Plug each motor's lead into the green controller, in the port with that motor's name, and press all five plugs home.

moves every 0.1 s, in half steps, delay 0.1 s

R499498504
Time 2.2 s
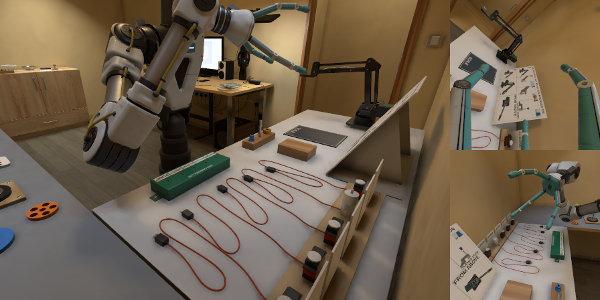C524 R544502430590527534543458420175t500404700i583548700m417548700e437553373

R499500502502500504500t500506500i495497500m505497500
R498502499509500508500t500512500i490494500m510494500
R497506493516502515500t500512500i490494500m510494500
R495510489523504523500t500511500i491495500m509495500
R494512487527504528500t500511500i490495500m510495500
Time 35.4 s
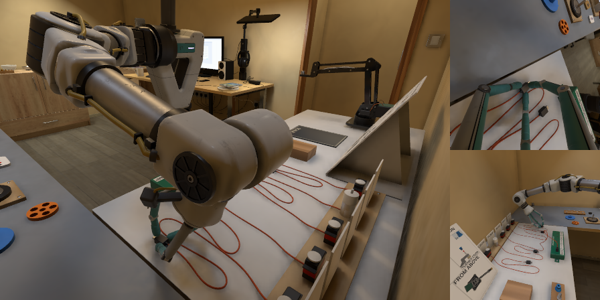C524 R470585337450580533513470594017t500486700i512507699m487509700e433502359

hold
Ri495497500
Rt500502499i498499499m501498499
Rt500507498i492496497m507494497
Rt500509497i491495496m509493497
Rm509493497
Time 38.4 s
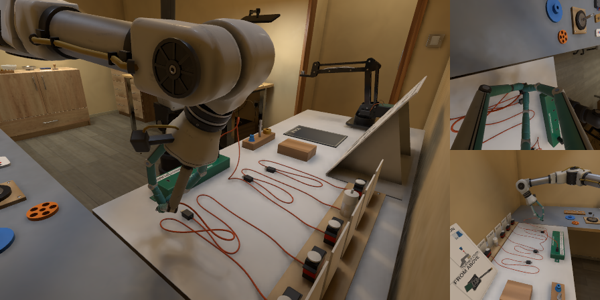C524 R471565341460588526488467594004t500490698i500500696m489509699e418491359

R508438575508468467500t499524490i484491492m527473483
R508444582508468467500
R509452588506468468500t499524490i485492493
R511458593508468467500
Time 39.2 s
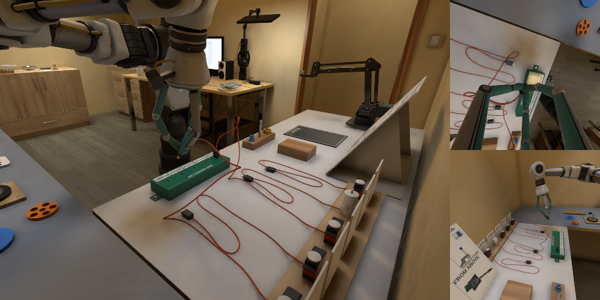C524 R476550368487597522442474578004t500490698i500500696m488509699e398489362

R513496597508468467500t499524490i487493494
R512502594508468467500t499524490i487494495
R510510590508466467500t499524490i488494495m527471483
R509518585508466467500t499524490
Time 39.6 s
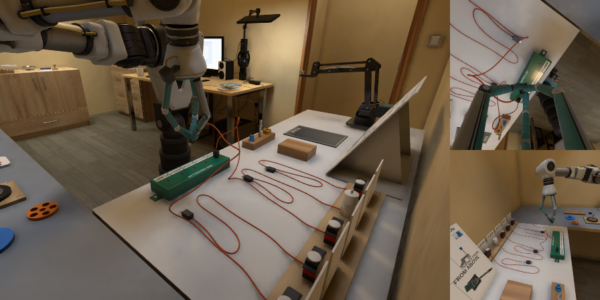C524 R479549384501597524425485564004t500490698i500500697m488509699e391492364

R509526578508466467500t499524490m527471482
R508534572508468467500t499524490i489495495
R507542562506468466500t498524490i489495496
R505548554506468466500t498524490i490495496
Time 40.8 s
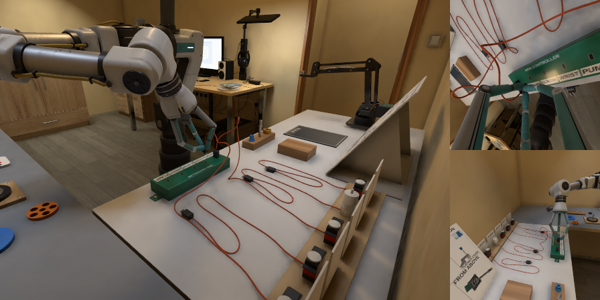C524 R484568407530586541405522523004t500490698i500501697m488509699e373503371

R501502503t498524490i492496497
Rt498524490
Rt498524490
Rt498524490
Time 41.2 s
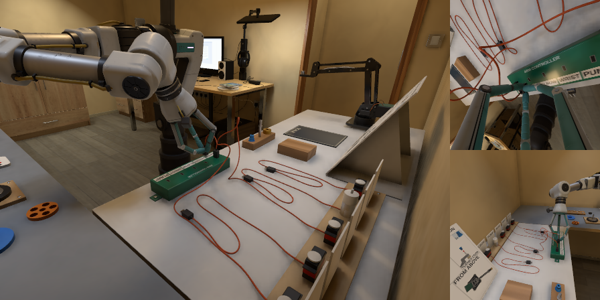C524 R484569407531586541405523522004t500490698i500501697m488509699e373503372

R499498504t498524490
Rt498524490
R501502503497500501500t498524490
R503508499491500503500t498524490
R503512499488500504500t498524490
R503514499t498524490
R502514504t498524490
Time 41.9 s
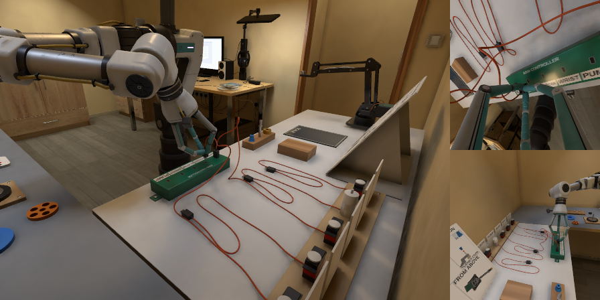C524 R484571406529588538405523522004t500490698i500501697m488509699e374503371

R501512506t498524490
R500512507498500499500t498524490
R501510506497500501500t498524490
R499508504t498524490
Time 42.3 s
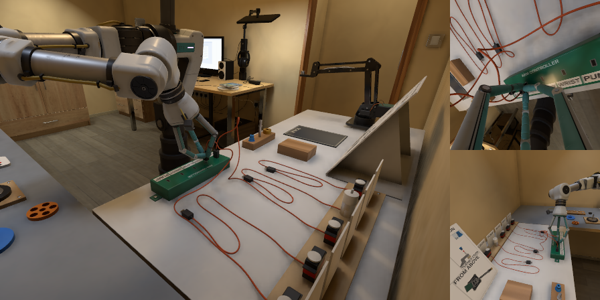C524 R484573406529589536405523521004t500490698i500501697m488509699e375503370

Rt498524490i493497498
Rt498524490m528471481
Rt498524490
Rt498524490
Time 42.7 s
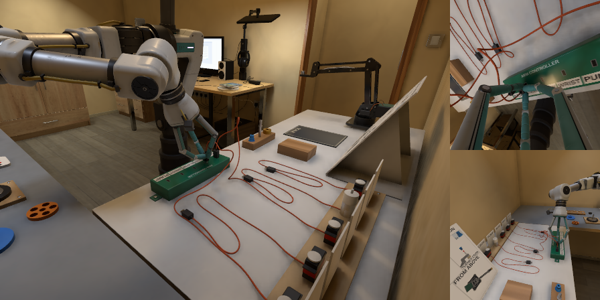C524 R484574406529589535405523521004t500490698i500501697m488508699e375503370

Rt498524490
R499506504t498524490
R501510506498500503500t498524490
R501514506t498524490
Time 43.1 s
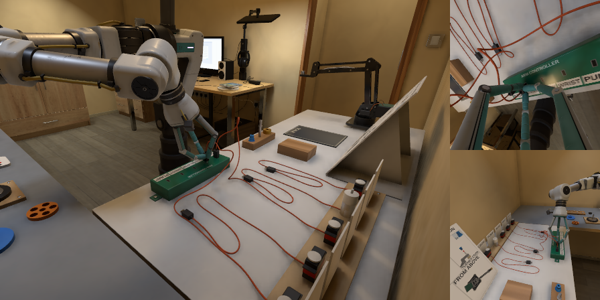C524 R484574406529589535405523521004t500489698i500500697m488508699e375503370

R502518504495500504500t498524490
R502518504t498525490
R498516503501498498500t498525489
R497510501506500494500t498525490
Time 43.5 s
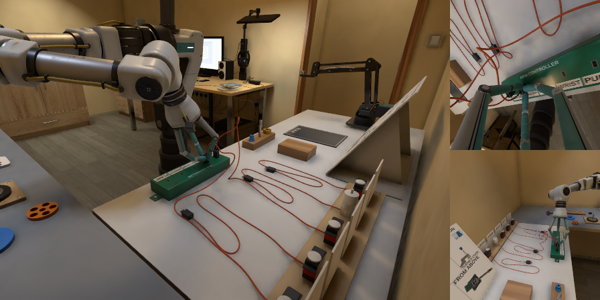C524 R484576406528590534405522521005t500489698i500501697m488508698e377503370

R497510501506500494500t498525490
Rt498525490
R501508503503500499500t498525490
Rt498525490
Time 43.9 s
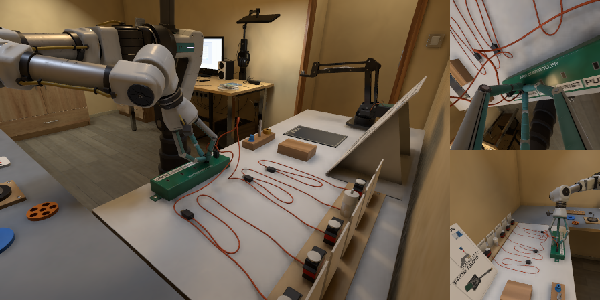C524 R484576406531588536405524521004t500489698i500500697m488508698e374504371

Rt498525490i493496498m527472483
Rt498525490
R501504503t498521492i495497499m524475486
R501498503501500498500t499519493i497498499m521477488
R501494503t499517494i498499499m519479490
Rt499516495m517481491
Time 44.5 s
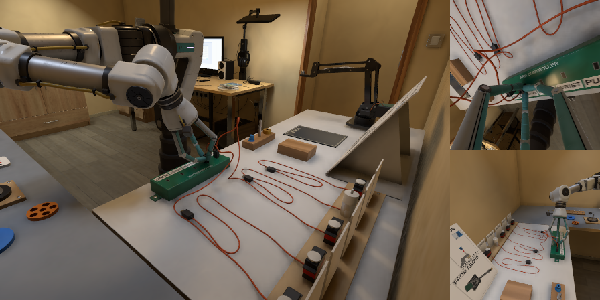C524 R484576406531587537405524521005t500489698i501500697m488508698e374504371

Rt499515495i499499500
Rt499510497i502501501m511487495
Rt499510497m510487495
Rt499510497
Rt499507498m508490497
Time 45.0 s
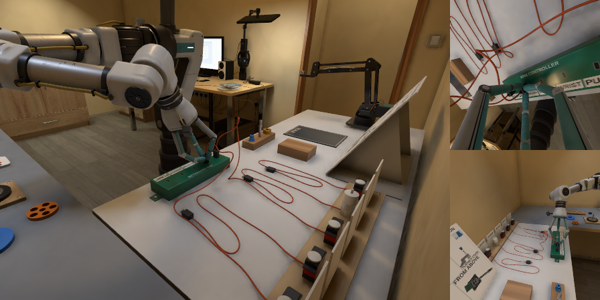C524 R484575406531587538405525521007t500489699i503502698m488509699e373504371

R499498502t500502499m503497499
Rt500499500m499500500
R493488496499504504500t500499500m499500500
R490472489498510511500t500498500i502501500m499500500
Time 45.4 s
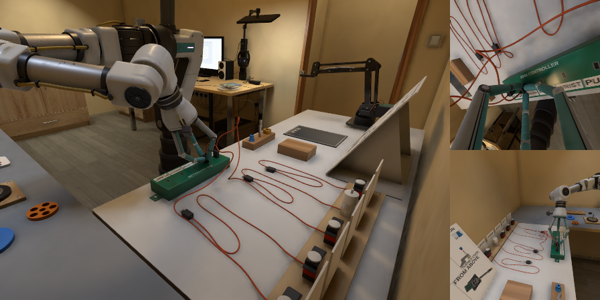C524 R484575406531587538406525522009t500487699i503502698m486510700e373504372

R487452480498518518500t500498500i503502500m498501500
R490438475496524524500t500494500i507504500m495502499
R500434474496530528500i511506501m496501500
R511434476494532532500i510506501m498500500e552470472
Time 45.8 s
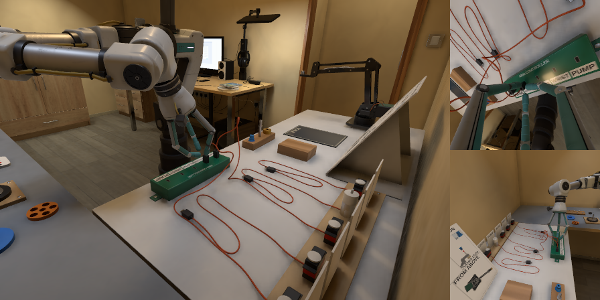C524 R482568402526590534406516531019t500482699i508505698m483511699e374503371

R525440483495532533500i507504501m501499500e572462466
R537446488495532533500m501499500
R550456497495532533500
R558464502494532532500
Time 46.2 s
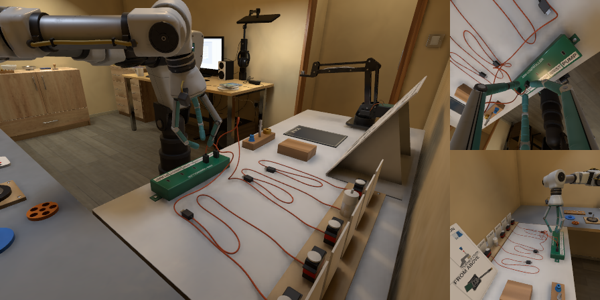C524 R485559398515595528412500548027t500481699i517510699m483511699e385497366

R569472507494532532500
R577478510494534532500
R586486516495534533500
R591494519495534533500e644462496
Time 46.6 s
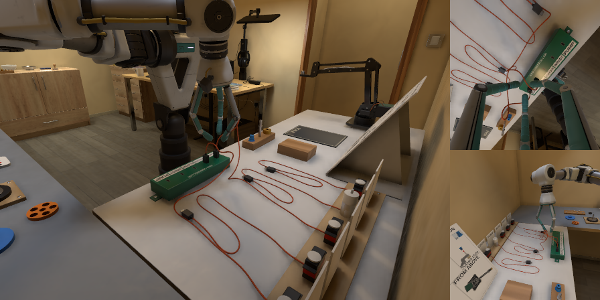C524 R496555398502597523425486564027t500481699i517510699m483510699e406490361

R593500523494532532500
R594506524494532532500
R596512525494532532500
R598518526494534532500
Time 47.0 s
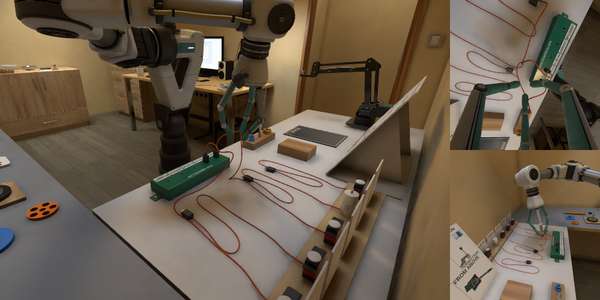C524 R511555401487597522442475577027t500481699i517510699m483510699e432484361

R597526528495532530500
R594530528493532529500
R589536528495532530500
R585540527494534532500
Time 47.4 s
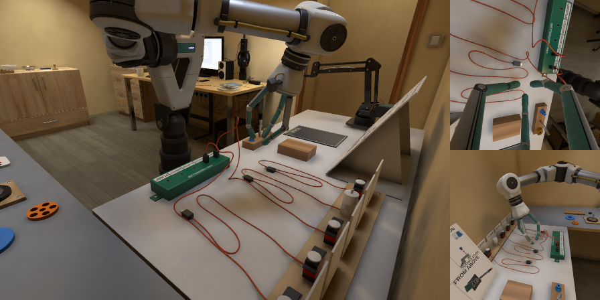C524 R526559405473594523463468587027t500481699i517510699m483510699e456484367

R577544524494534532500
R569548522492532531500
R562552519493532529500
R551556517493532529500
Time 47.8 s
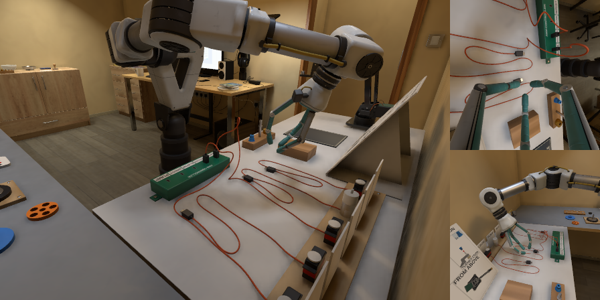C524 R538567409460588526487466593027t500481699i517510699m483510699e477489377

R537554513494530527500
R525550509495526526500
R514538507497520519500
R507528504497516512500
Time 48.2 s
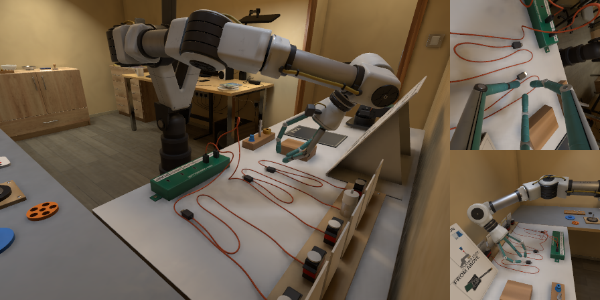C524 R544575411451581531508468595027t500481699i517510699m483510699e490499386

R502516504
R499508502498504503500
R499504502
hold
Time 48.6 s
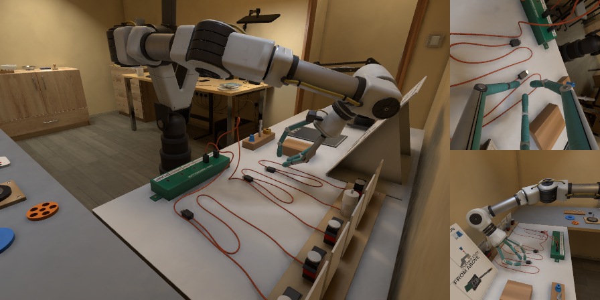C524 R544578411450580533514470594027t500481699i517510699m483510699e492503389

hold
hold
R486498503
R470500502500502500500
R455506499
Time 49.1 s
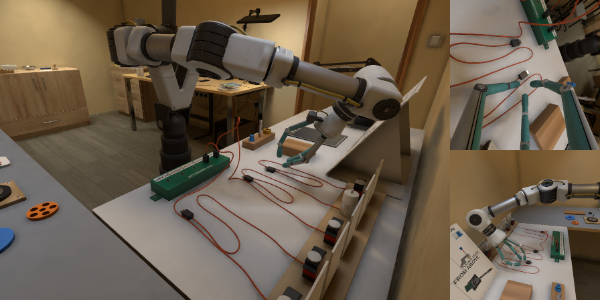C524 R544579411449579533514470594027t500481699i517510699m483510699e492503389

R447516496501504498500e453492455
R458526499501506498500
R472532499
R487528501498504499500
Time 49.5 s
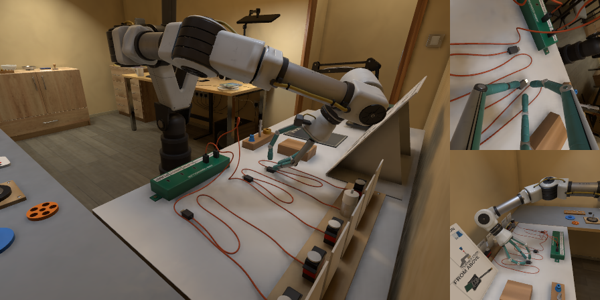C524 R537581410450580534516470594027t500481699i517510699m483510699e485501382

R495520504
hold
R498504503
Rt500499501
